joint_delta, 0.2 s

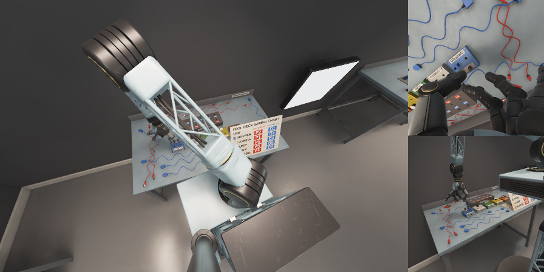R joints -37 45 -15 116 24 18 -41, 604 227 1030, 7 -3 -100, 72 70 3, 41, tips 0 -33 175, 30 126 155, 0 31 178, -30 -16 165. Torso joints 756. Camera 3 177 1893, 49 -21 -85, -40 -92 0

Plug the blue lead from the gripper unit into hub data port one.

R538506522459529561518499t500500500i500500500m500500500r500497496
